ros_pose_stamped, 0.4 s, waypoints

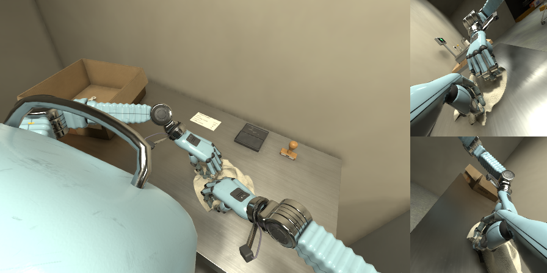R 421 -11 915, 2 4 -100, 35 94 4, 0, tips 17 82 125, 24 98 126, 7 101 127, -11 97 123, -27 100 106. L 503 80 915, 1 -3 -100, -14 99 -3, 0, tips 17 -82 124, 25 -97 126, 7 -100 126, -11 -96 123, -27 -99 106. Camera 135 -91 1462, 66 33 -68, 51 -85 9
right_pose: {position: {x: 0.4209, y: -0.0113, z: 0.9151}, orientation: {x: 0.178, y: 0.984, z: 0.021, w: 0.005}}
right_gripper: {position: 0.0005}
right_thumb: {thumb_x: 0.0167, thumb_y: 0.0824, thumb_z: 0.1245}
right_index: {index_x: 0.0244, index_y: 0.0982, index_z: 0.1261}
right_middle: {middle_x: 0.0066, middle_y: 0.1005, middle_z: 0.1267}
right_ring: {ring_x: -0.0109, ring_y: 0.0972, ring_z: 0.1226}
right_little: {little_x: -0.0273, little_y: 0.1001, little_z: 0.1059}
left_pose: {position: {x: 0.5031, y: 0.0801, z: 0.9150}, orientation: {x: -0.072, y: 0.997, z: -0.015, w: 0.005}}
left_gripper: {position: 0.0002}
left_thumb: {thumb_x: 0.0166, thumb_y: -0.0817, thumb_z: 0.1242}
left_index: {index_x: 0.0246, index_y: -0.0967, index_z: 0.1262}
left_middle: {middle_x: 0.0066, middle_y: -0.0999, middle_z: 0.1261}
left_ring: {ring_x: -0.0110, ring_y: -0.0959, ring_z: 0.1227}
left_little: {little_x: -0.0274, little_y: -0.0986, little_z: 0.1063}

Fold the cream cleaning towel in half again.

right_pose: {position: {x: 0.4263, y: -0.0125, z: 0.9329}, orientation: {x: 0.178, y: 0.984, z: 0.019, w: 0.001}}
right_gripper: {position: 0.0002}
right_thumb: {thumb_x: 0.0168, thumb_y: 0.0840, thumb_z: 0.1239}
right_index: {index_x: 0.0243, index_y: 0.0970, index_z: 0.1258}
right_middle: {middle_x: 0.0066, middle_y: 0.1000, middle_z: 0.1266}
right_ring: {ring_x: -0.0109, ring_y: 0.0978, ring_z: 0.1227}
right_little: {little_x: -0.0272, little_y: 0.1006, little_z: 0.1058}
left_pose: {position: {x: 0.5062, y: 0.0809, z: 0.9327}, orientation: {x: -0.072, y: 0.997, z: -0.011, w: 0.000}}
left_thumb: {thumb_x: 0.0169, thumb_y: -0.0825, thumb_z: 0.1240}
left_index: {index_x: 0.0240, index_y: -0.0957, index_z: 0.1262}
left_middle: {middle_x: 0.0066, middle_y: -0.1002, middle_z: 0.1264}
left_ring: {ring_x: -0.0110, ring_y: -0.0956, ring_z: 0.1227}
left_little: {little_x: -0.0271, little_y: -0.0990, little_z: 0.1062}
